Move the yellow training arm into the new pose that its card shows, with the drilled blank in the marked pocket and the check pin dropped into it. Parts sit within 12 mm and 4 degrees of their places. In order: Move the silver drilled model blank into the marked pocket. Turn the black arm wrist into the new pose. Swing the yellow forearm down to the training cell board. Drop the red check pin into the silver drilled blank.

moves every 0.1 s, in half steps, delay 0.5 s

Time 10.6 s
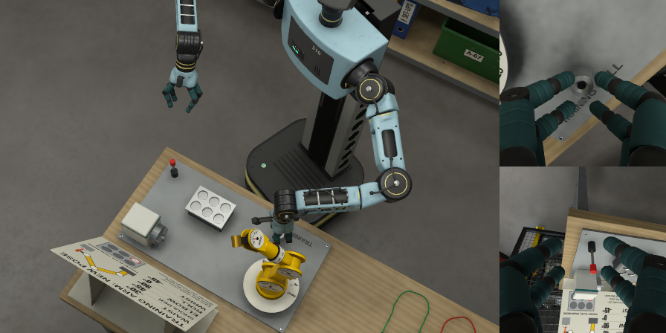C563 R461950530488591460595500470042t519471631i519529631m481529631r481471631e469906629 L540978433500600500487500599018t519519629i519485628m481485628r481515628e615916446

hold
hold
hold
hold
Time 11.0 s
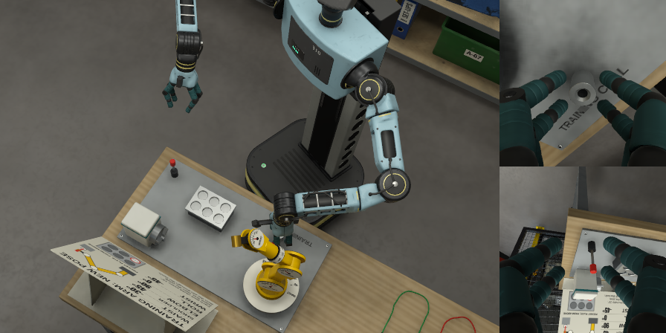C563 R461950530488591460595500470042t519471631i519529631m481529631r481471631e469906629 L540983433500600500487500599034t519525631i519475631m481475631r481525631e615918446

Lt500495500i500505500m500505500r500495500
hold
Lt500494500i500505500m500505500r500495500
Lt500494500i500505500m500505500r500495500
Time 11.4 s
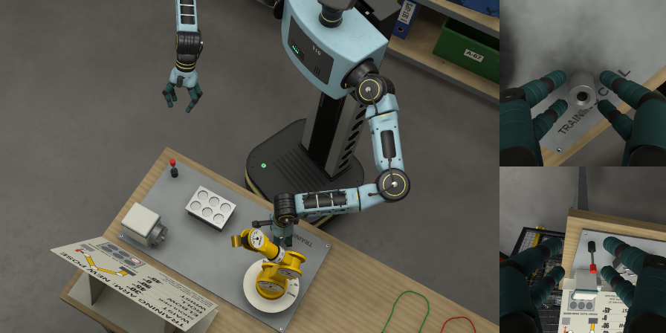C563 R461950530488591460595500470042t519471631i519529631m481529631r481471631e469906629 L540984433500600500487500599034t519525631i519475631m481475631r481525631e615918446

Lt500494500i500505500m500505500r500495500
Lt500494500i500505500m500505500r500495500
Lt500494500i500505500m500505500r500495500
Lt500494500i500505500m500505500r500495500
Lt500494500i500505500m500505500r500495500
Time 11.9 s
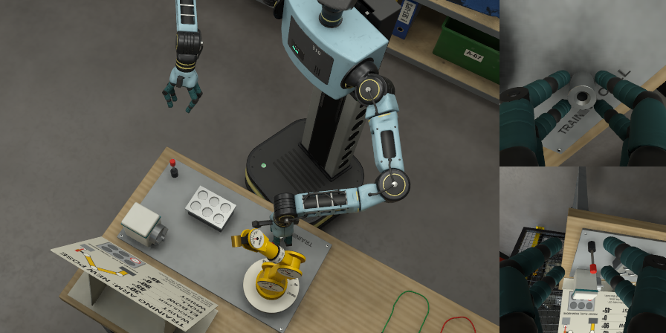C563 R461950530488591460595500470042t519471631i519529631m481529631r481471631e469906629 L540984433500600500487500599022t519518631i519480631m481480631r481520631e615918446

Lt500494500i500505500m500505500r500495500
Lt500494499i500505500m500499500r500495500
Lt500498499i500502500m500502500r500499500
Lt500493496i500509496m500510496r500491496
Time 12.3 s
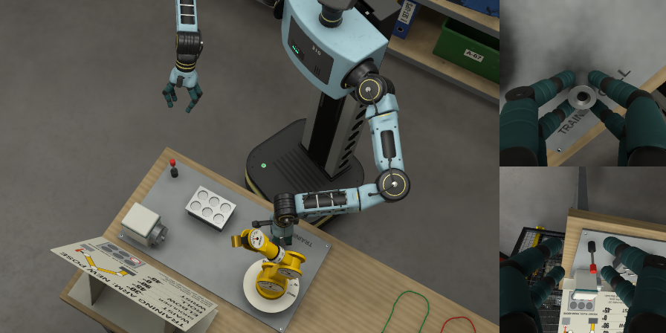C563 R461950530488591460595500470042t519471631i519529631m481529631r481471631e469906629 L540984433500600500487500599009t519511631i519486631m481486631r481514631e615918446

Lt500489494i500517491m500519492r500484492
Lt500485492i500522488m500524488r500479488
hold
Lt499494497i500511494m500514493r500486493
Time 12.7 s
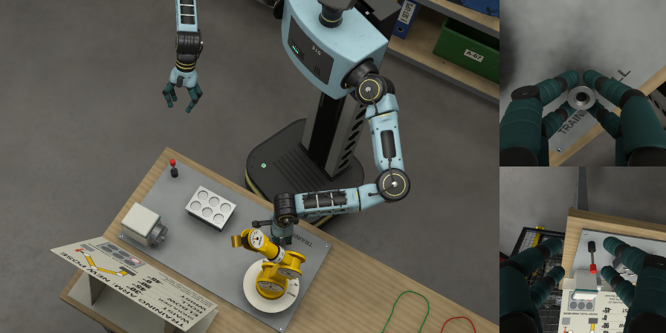C563 R461950530488591460595500470042t519471631i519529631m481529631r481471631e469906629 L540984433500600500487500599002t519507632i519489632m481486632r481511631e615918446

hold
hold
L499496502
L499492502
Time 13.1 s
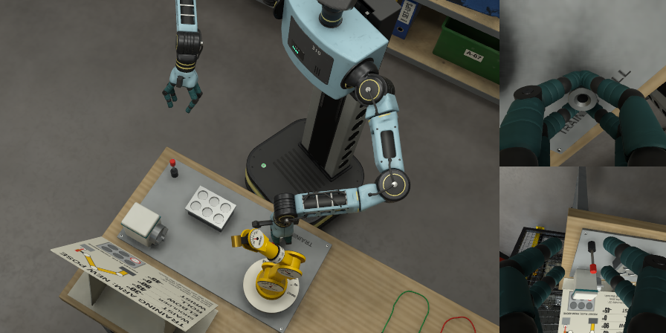C563 R461950530488591460595500470042t519471631i519529631m481529631r481471631e469906629 L540984433500600500487500599000t520501628i519494629m481491630r481509630e615918446

L500488503i500512495
L502484501
L503484503
L502486501i500512494
hold
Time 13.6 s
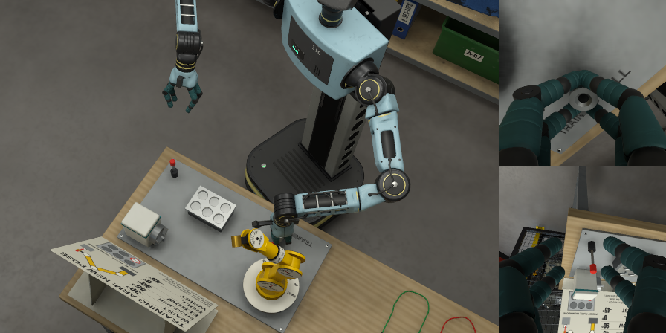C563 R461950530488591460595500470042t519471631i519529631m481529631r481471631e469906629 L540984433500600500487500599000t520501628i519493629m481492630r481509630e615918446

Lt498494497i500514492m500515492r500484492
Lt498492496i500516491m500517491r500482491
Lt498491495i500518490m500519490r500480489
hold
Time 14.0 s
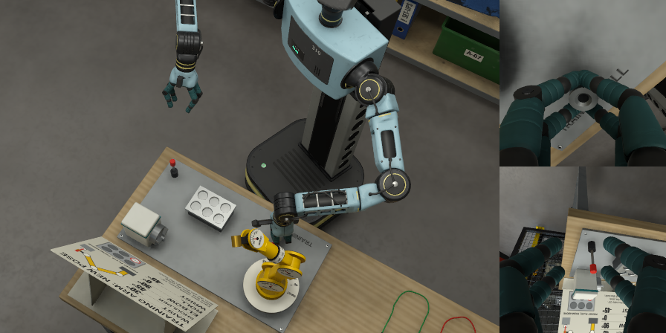C563 R461950530488591460595500470042t519471631i519529631m481529631r481471631e469906629 L540982433500600500487500599000t520501628i519493630m481492630r481509630e615917446

hold
L500488503
L500476503
L499460504r500480490
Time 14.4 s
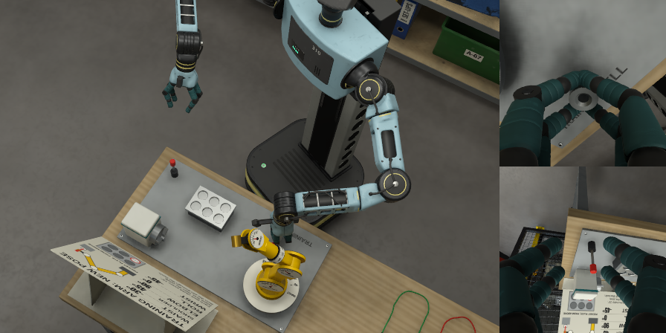C563 R461950530488591460595500470042t519471631i519529631m481529631r481471631e469906629 L540981433500600500487500599000t520501628i519493629m481493630r481509630e615917446

L495450506e492482494
L492446506
L488450508
L485456511
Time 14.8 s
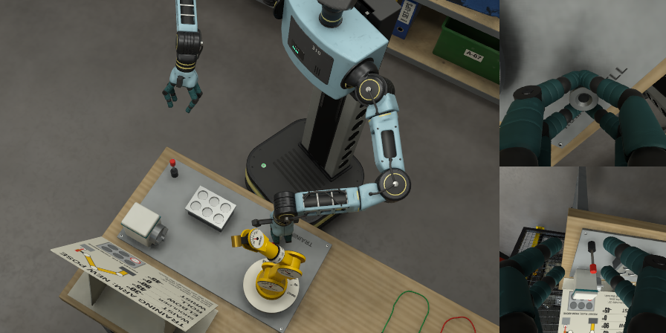C563 R461950530488591460595500470042t519471631i519529631m481529631r481471631e469906629 L540981433500600500487500599000t520501628i519493629m481493630r481509630e615917446

L482462511
L476468516
L469472518
L462476520
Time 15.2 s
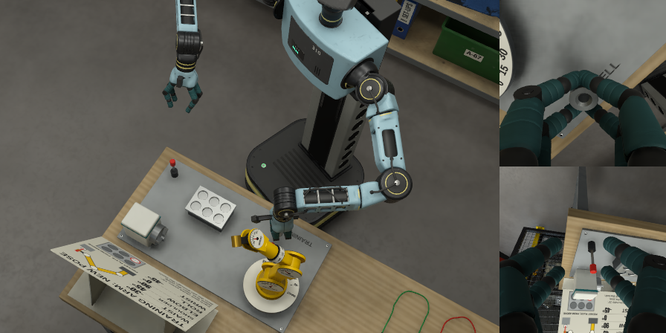C563 R461950530488591460595500470042t519471631i519529631m481529631r481471631e469906629 L539973434500600500487500599000t520501628i519493629m481493630r481508630e615914445

L457476523
L452478525
L450482525
L447486526
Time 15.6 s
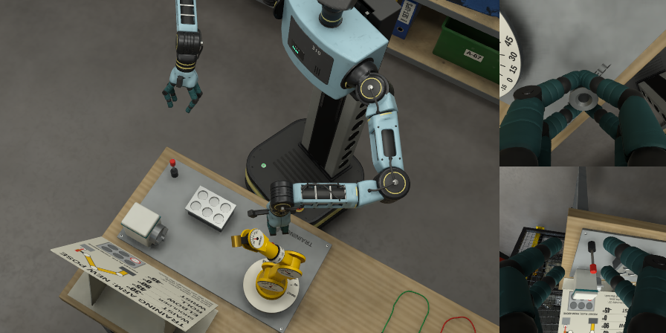C563 R461950530488591460595500470042t519471631i519529631m481529631r481471631e469906629 L535967436500600500487500599000t520501628i519493629m481493630r481508630e611914445

L450490525
L450494525
L451496527
L448498527
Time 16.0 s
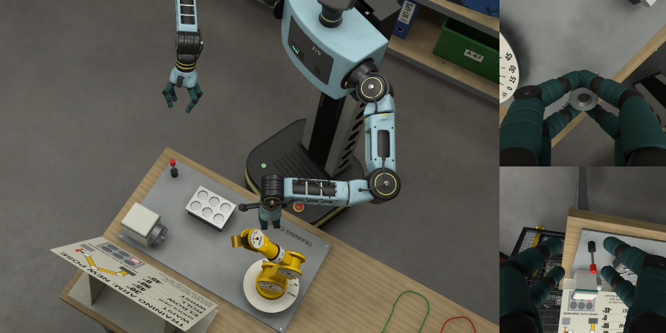C563 R461950530488591460595500470042t519471631i519529631m481529631r481471631e469906629 L528963439500600500487500599000t520501628i519493629m481493630r481508630e603915444

L445498527
L445500527
L445502527
L448502527
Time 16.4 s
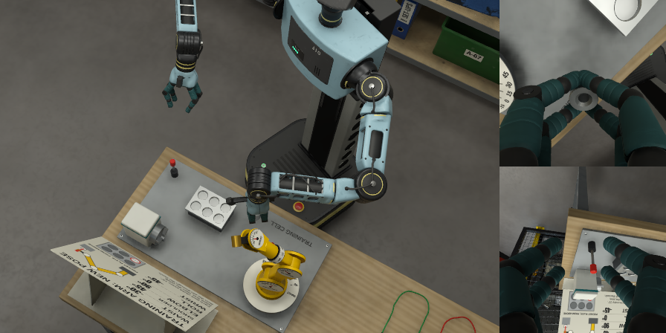C563 R461950530488591460595500470042t519471631i519529631m481529631r481471631e469906629 L519962443500600500487500599000t520501628i519493629m481493630r481508630e594916446

L452502525
L461502522
L467506517
L474516512t498493497i500515492m500515492r500483492
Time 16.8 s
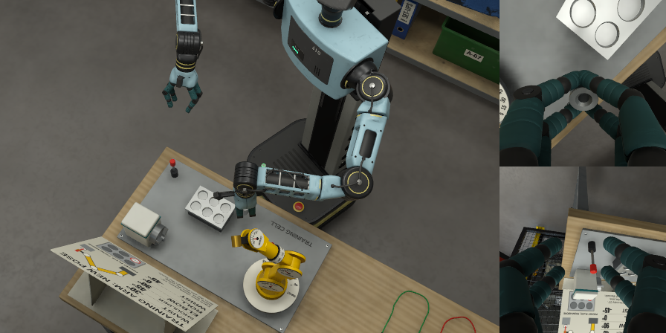C563 R461950530488591460595500470042t519471631i519529631m481529631r481471631e469906629 L509962447500600501487500599000t520501628i519493629m481493630r481508630e584917448

L481526510t498495498i500512494m500511494r500487494e480504512
L489532507e485504508
L496532505t498493497i500514493m500514493r500484492
L500522503t498492496i500517492m500516492r500481491
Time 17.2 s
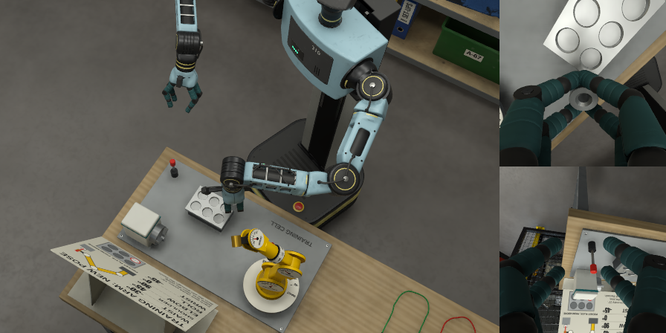C563 R461950530488591460595500470042t519471631i519529631m481529631r481471631e469906629 L502963451500600500487500599000t520501628i519493629m481493630r481508630e578917450

Lt498493497i500515493m500514493r500484492
Lt498494497i500513494m500512494r500486493
Lm500513494
hold
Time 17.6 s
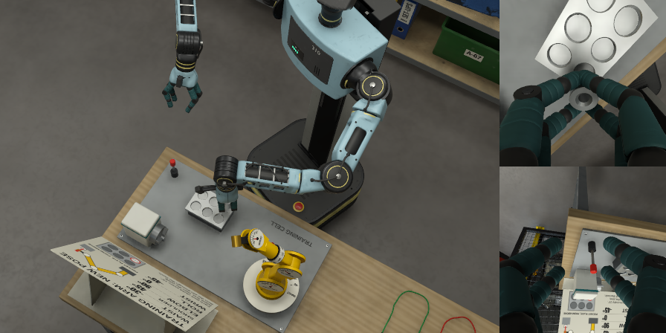C563 R461950530488591460595500470042t519471631i519529631m481529631r481471631e469906629 L498967452500600500487500599000t520501629i519493630m481493630r481509630e574918453

hold
L501500498
L501502498
L501504498
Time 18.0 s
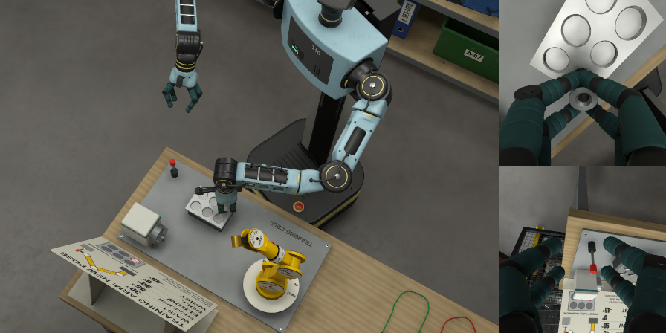C563 R461950530488591460595500470042t519471631i519529631m481529631r481471631e469906629 L498969453500600500487500599000t520501629i519493630m481493630r481508630e575919453

L501504498
L503506500
L503506500
L503508500
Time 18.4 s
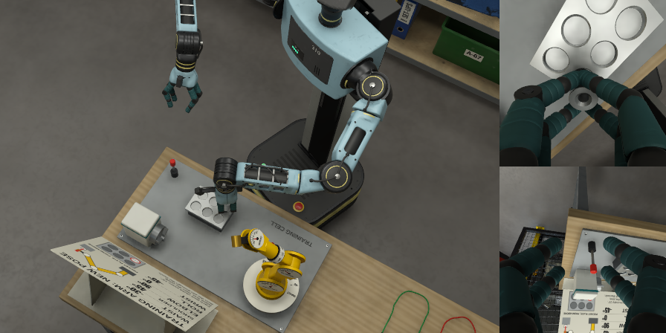C563 R461950530488591460595500470042t519471631i519529631m481529631r481471631e469906629 L498969453500600500487500599000t520501629i519493630m481493630r481509630e575919453

L503508500
L502508501
L502508501
hold
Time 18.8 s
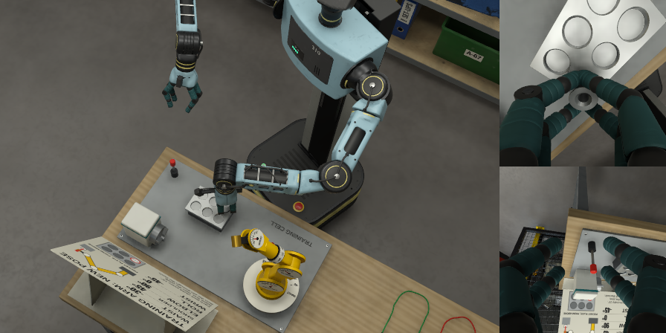C563 R461950530488591460595500470042t519471631i519529631m481529631r481471631e469906629 L497971452500600500487500599000t520501629i519493630m481493630r481509630e574919453

hold
hold
hold
Lt499497498i500510495m500510495r500489495
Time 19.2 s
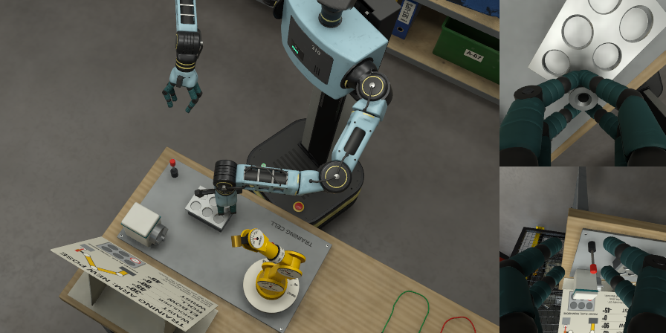C563 R461950530488591460595500470042t519471631i519529631m481529631r481471631e469906629 L497972452500600500487500599000t520501629i519493630m481493630r481509630e574920453

Lt499510501i500497499m500497499r500501499
Lt499523503i500482501m500483501r500516501
Lt499528503i500476502m500478502r500520501
Lt499526501i500478501m500479501r500521500
Lt499513500i500488500m500488500r500512500
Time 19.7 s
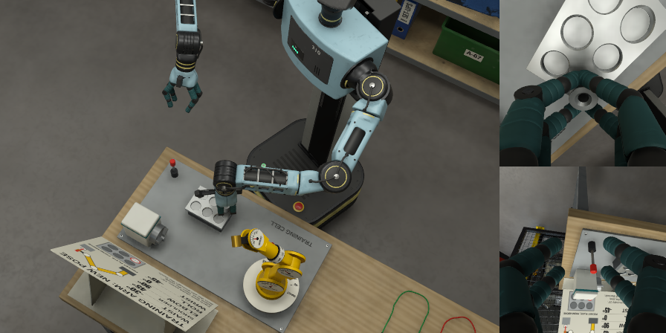C563 R461950530488591460595500470042t519471631i519529631m481529631r481471631e469906629 L497973452500600500487500599000t520501629i519493630m481493630r481509630e574920453

Lt499504500i500496500m500495500r500505500
Lt499499500m500499500r500500499
Lt500498500r500499500
hold
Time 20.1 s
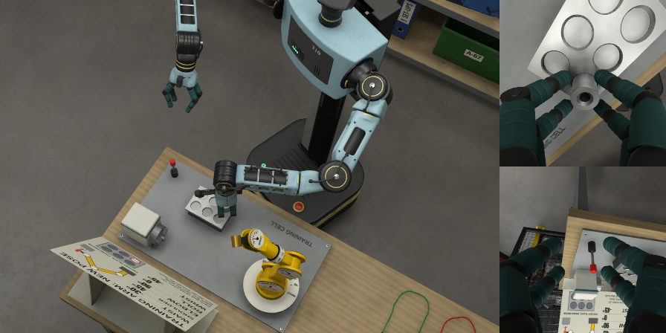C563 R461950530488591460595500470042t519471631i519529631m481529631r481471631e469906629 L497973452500600500487500599037t519527631i519474631m481475631r481526631e574920453

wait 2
L503484500
L503468500
L503444500
L503428500
L502418501492496501500
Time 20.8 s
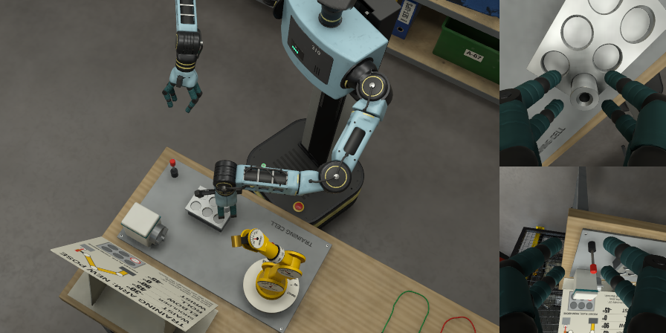C563 R461950530488591460595500470042t519471631i519529631m481529631r481471631e469906629 L497973452500600500487500599044t519530631i519470631m481470631r481530631e574920453

L502416501483492504500
L502418501476488506500
L503418500472488508500
L503420497469486508500e495462493
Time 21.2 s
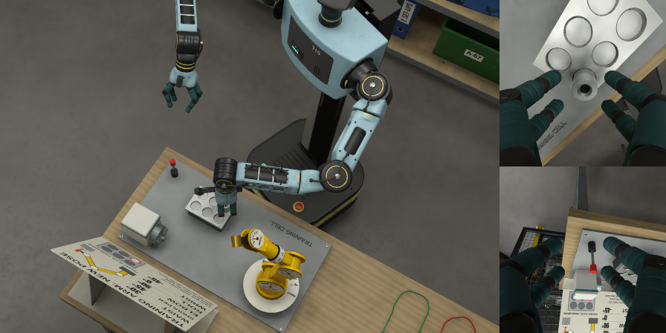C563 R461950530488591460595500470042t519471631i519529631m481529631r481471631e469906629 L497965452500600500487500599044t519530631i519470631m481470631r481530631e574917452

L502420494467486508500e491458495
L502420494467484508500e495446493
L502422491467484508500e494438495
L502422491468484510500e493426496
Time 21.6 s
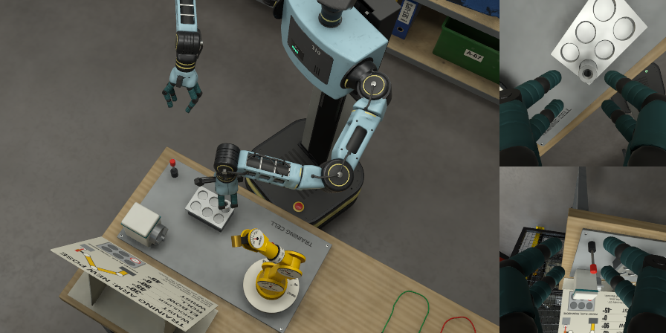C563 R461950530488591460595500470042t519471631i519529631m481529631r481471631e469906629 L497952452497599489481511598044t519530631i519470631m481470631r481530631e574913451

Re500502497 L502424488468486510500e496420499
L502424486468486510500e495418503
L501426483468486510500e496418507
L501426480468484510500e495424512
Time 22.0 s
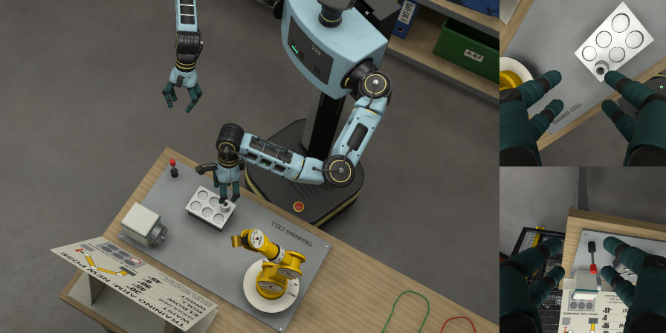C563 R461950530488591460595500470042t519471631i519529631m481529631r481471631e469906629 L497938450494595469472528592044t519530631i519470631m481470631r481530631e573904450

L501428480467484508500e491430516
L502428479467484508500e493436518
L502428479467486508500e493436520
L502430476468486510500e495440522
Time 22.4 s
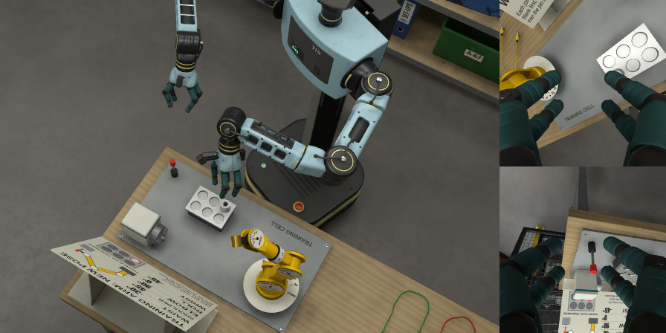C563 R461950530488591460595500470042t519471631i519529631m481529631r481471631e469906629 L497926448492587452463542583044t519530631i519470631m481470631r481530631e573891450

L502430476468484510500e492450522
L501430474468484510500e491456523
L502430473469486508500e495454525
L506426465471488507500e499456523
